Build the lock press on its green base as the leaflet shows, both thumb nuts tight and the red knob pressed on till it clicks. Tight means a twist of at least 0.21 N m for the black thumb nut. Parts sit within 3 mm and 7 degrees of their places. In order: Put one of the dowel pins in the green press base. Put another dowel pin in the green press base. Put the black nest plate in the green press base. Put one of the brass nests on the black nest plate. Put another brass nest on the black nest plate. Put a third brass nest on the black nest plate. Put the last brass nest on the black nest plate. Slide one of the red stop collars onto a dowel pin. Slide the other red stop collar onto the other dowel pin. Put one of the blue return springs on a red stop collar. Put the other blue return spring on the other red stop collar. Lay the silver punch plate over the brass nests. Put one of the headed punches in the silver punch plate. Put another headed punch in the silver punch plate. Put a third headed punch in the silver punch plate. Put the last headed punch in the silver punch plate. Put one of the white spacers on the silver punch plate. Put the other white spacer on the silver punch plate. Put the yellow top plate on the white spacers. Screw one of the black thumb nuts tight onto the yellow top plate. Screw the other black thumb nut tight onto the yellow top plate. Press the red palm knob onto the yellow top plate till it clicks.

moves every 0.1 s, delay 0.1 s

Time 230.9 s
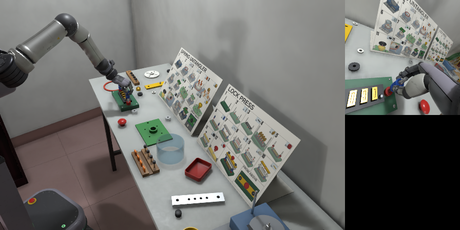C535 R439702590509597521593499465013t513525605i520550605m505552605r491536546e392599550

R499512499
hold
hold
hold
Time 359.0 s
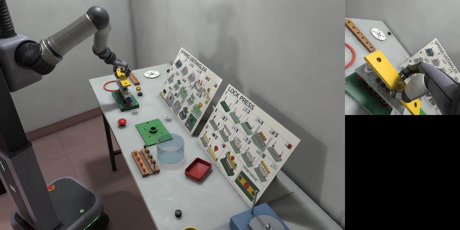C535 R431684607500600501591500542035t515514604i521562605m505562605r491536547e426589544

hold
hold
R499500500499500499500t500518496m499492497
R499502500499499499500
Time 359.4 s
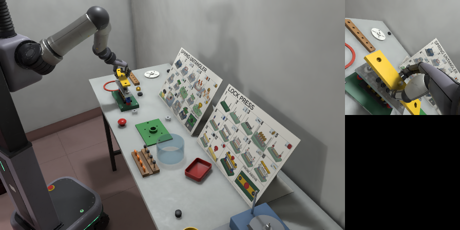C535 R431684607500600500591500542035t515514604i520562605m505562605r491536547e426589544

R499505500498498498500
R499506501498497498500
R498506501498497498500
R498506500
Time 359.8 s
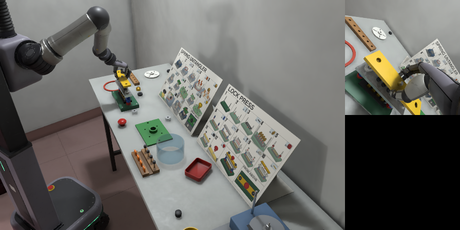C535 R431686608502600498590499544035t514514604i520562605m505562605r491536547e426589546

R498506500
R499507499
R499506500
R499507500
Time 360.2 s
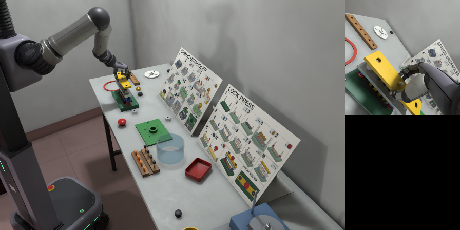C535 R431689607502600498590499544035t514514604i520562605m505562605r491536547e426591548

R499506500t499518496m500492498
R498507500
R499506500
R499506500
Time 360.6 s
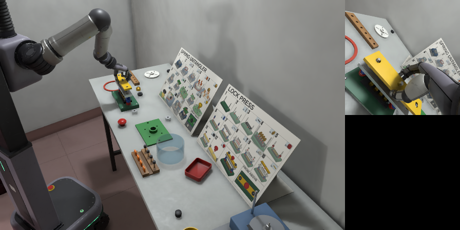C535 R431691607502600498590499544035t513514604i520562605m505562605r491536547e427592549

R499506500
R499507500
R499507500
R499508500
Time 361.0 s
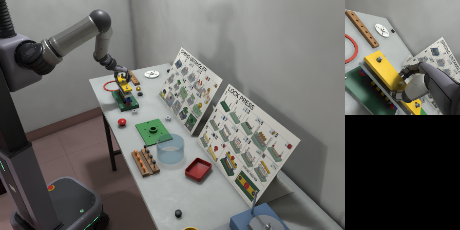C535 R431693607502600498590499544035t513514604i520562605m505562605r491536547e427594550

R499498500
hold
R499491500
hold
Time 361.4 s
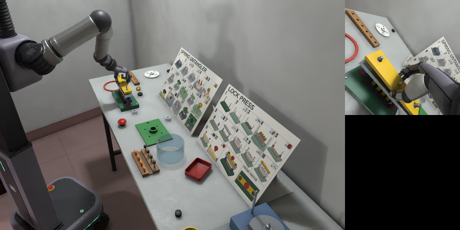C535 R431693607502600498590499544035t513514604i520562605m505562605r491536547e427593550

hold
hold
R499500500499499500500
R499501499499499501500
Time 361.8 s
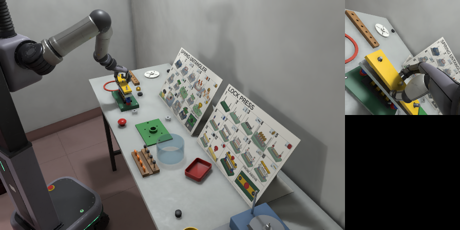C535 R431693607502600498589499545035t513514604i520562605m505561605r491536547e427593550

R500501499
R500500500
R500499501
hold
